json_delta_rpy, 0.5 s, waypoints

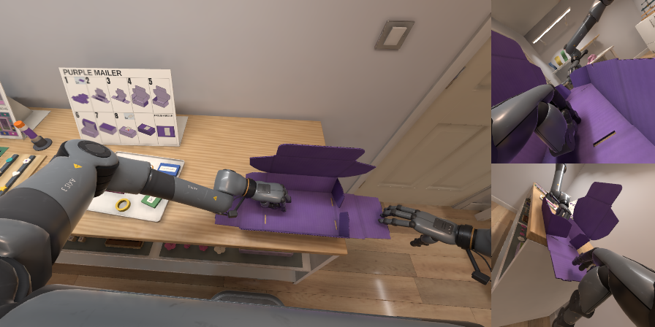R 383 -465 838, 21 23 -95, 53 79 31, 96, tips 17 -13 122, 29 107 123, 6 107 125, -18 107 121. L 436 -97 833, 1 -48 -88, -2 88 -48, 0, tips 23 -44 81, 24 -50 125, 6 -44 75, -13 -40 67. Base. Camera 122 6 1504, 59 5 -81, 8 -100 0

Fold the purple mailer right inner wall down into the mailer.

{"right": {"position": {"x": -44.4, "y": -11.0, "z": -11.3}, "rotation": {"roll": 14.5, "pitch": -9.0, "yaw": -11.0}, "thumb": {"thumb_x": 0.2, "thumb_y": 0.3, "thumb_z": 0.0}, "index": {"index_x": 0.4, "index_y": -0.2, "index_z": 0.1}, "middle": {"middle_x": 0.0, "middle_y": 0.2, "middle_z": 0.0}, "ring": {"ring_x": 0.1, "ring_y": 0.2, "ring_z": 0.0}}, "left": {"position": {"x": -1.1, "y": 1.0, "z": -6.2}, "rotation": {"roll": 0.5, "pitch": 0.0, "yaw": 0.0}, "thumb": {"thumb_x": 0.0, "thumb_y": -0.4, "thumb_z": -0.1}, "index": {"index_x": 0.0, "index_y": -0.2, "index_z": -0.9}, "middle": {"middle_x": 0.0, "middle_y": 0.0, "middle_z": -0.1}, "ring": {"ring_x": 0.1, "ring_y": 0.0, "ring_z": -0.1}}}
